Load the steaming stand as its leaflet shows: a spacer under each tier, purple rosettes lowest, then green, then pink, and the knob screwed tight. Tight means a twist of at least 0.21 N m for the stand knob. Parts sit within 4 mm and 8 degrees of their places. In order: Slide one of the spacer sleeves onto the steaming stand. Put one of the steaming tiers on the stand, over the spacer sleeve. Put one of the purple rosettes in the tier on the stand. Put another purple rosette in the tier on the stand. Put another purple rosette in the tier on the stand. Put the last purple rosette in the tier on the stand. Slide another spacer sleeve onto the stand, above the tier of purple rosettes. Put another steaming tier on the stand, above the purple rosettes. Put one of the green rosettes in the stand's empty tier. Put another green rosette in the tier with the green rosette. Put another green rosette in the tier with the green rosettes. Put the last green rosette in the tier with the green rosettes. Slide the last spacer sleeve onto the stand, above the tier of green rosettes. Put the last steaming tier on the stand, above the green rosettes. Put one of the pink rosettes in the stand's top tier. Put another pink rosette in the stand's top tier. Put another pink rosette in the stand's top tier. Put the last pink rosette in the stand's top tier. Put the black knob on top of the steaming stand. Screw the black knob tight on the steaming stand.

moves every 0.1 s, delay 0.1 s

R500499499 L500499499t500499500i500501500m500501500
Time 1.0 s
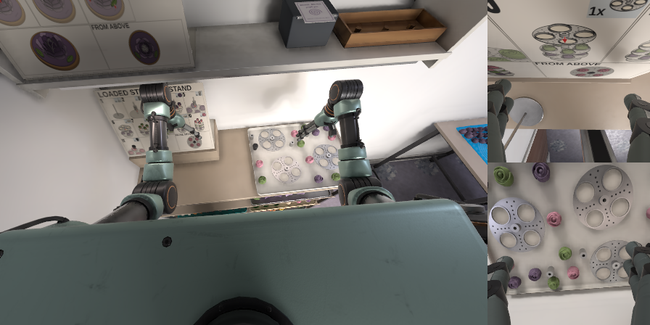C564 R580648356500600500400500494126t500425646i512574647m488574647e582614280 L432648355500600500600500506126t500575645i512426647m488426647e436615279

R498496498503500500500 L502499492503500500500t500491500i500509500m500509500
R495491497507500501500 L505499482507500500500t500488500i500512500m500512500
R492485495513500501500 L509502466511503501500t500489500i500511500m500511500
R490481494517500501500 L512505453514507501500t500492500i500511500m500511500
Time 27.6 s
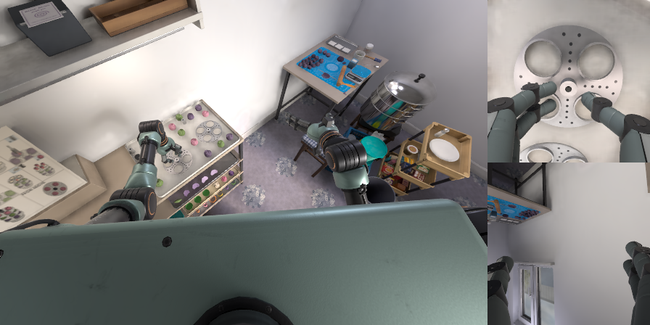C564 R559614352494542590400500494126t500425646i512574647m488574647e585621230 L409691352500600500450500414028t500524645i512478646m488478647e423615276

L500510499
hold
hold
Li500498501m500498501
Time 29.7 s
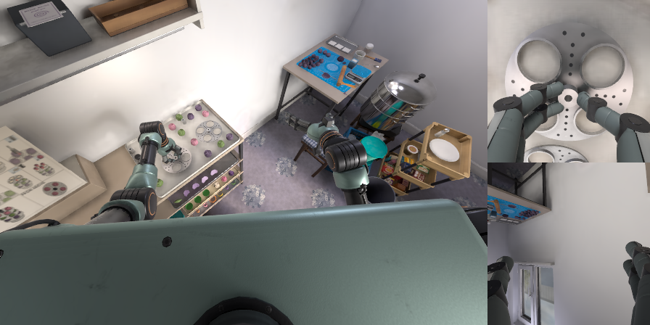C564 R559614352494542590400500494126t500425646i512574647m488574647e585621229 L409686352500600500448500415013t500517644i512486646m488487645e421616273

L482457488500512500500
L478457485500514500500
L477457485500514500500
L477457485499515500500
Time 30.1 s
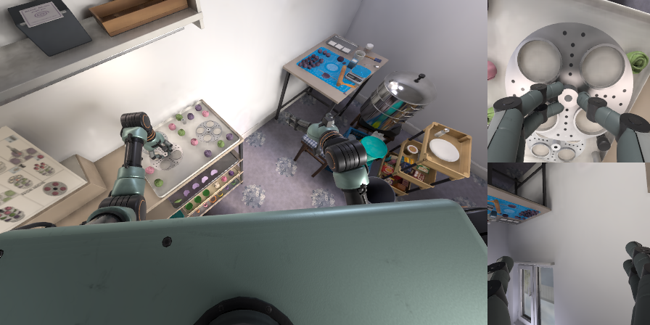C564 R559614352494542590400500494126t500425646i512574647m488574647e585621230 L401669347500600501435500424013t500517644i512486646m488487645e411616267

L479459486499514500500
L484468489500511500500
L488476491500508500500
L494487495
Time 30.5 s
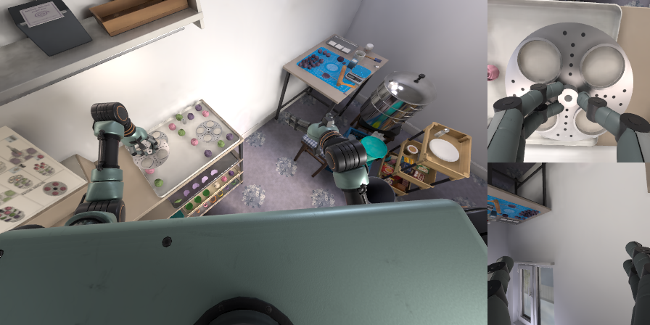C564 R559614352494542590400500494126t500425646i512574647m488574647e585621230 L393654343499600501422500437013t500517644i512486646m488487645e402612265

hold
hold
L501499499
hold
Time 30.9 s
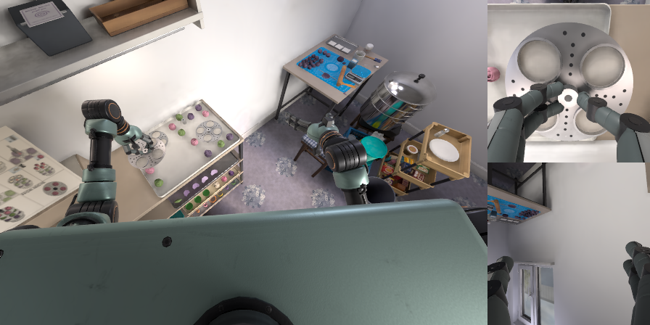C564 R559614352494542590400500494126t500425646i512574647m488574647e585621230 L392652342500600500421500439013t500517644i512486646m488487645e401612265

Lt500480491i500520491
hold
L501498498
hold
hold
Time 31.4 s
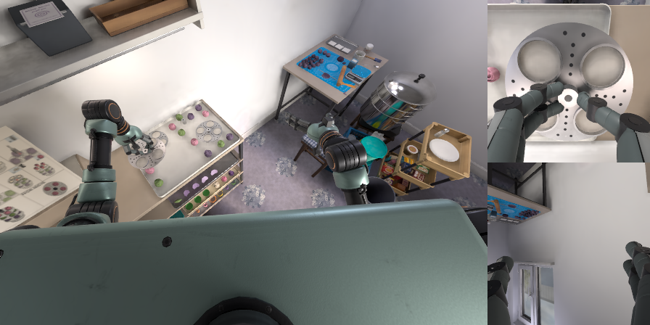C564 R559614352494542590400500494126t500425646i512574647m488574647e585621230 L392652342500600500421500439013t500517644i512487646m488487645e401612264

hold
B499501503
B496506514
B492512529
B487519543
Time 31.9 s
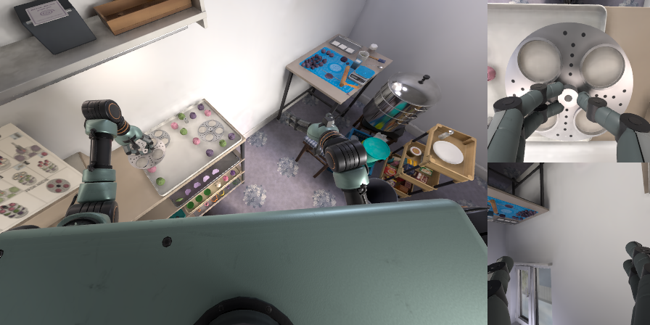C564 R559614352494543590400500494126t500425646i512574647m488574647e583621229 L392652341499600500421499439013t500517644i512487646m488487645e399612263

B483524555
B479529566
B477531574
B476532576
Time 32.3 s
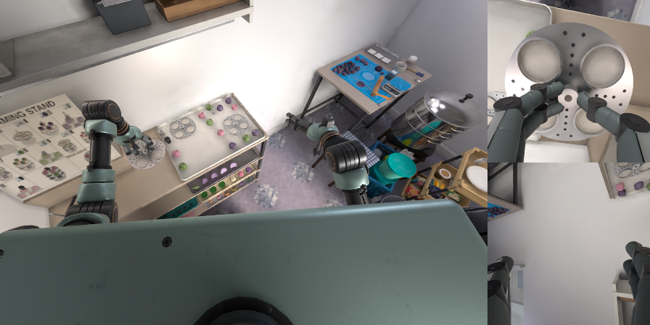C564 R559614352494542590400500494126t500425646i512574647m488574647e585621229 L392652341500600500421500439013t500517644i512487646m488487645e401612263

B476531574
B477529571
B480526564
B484522554
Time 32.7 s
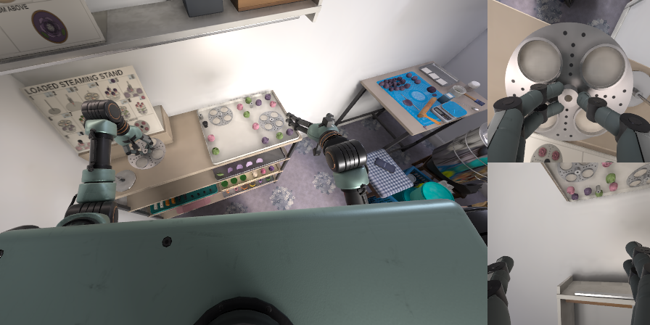C564 R560613352495542590400500494126t500425646i512574647m488574647e586621230 L393652342500600500421500439013t500517644i512487646m488487645e402612265

B488517540
B493511525
hold
hold
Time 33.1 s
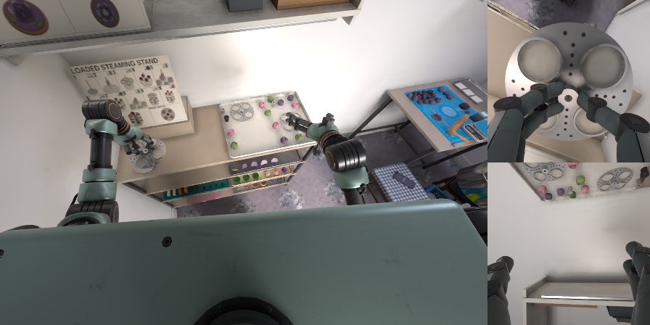C564 R560613353495542590400500494126t500425646i512574647m488574647e586621231 L393652342500600500421500439013t500517644i512487646m488487645e402612265

hold
hold
hold
Lt500481492i500521490m500511496
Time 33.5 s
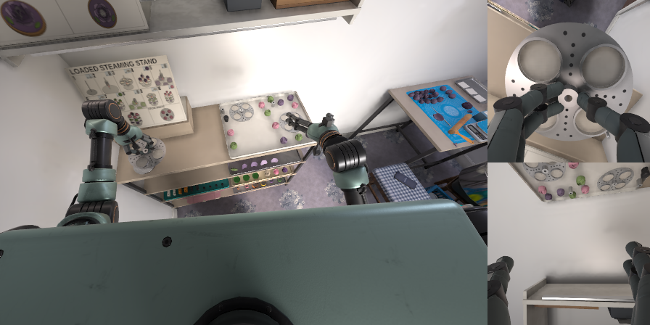C564 R559614352494542590400500494126t500425646i512574647m488574647e584621229 L392652341499600500421500439013t500517644i512487646m488487645e400612264

hold
hold
hold
hold
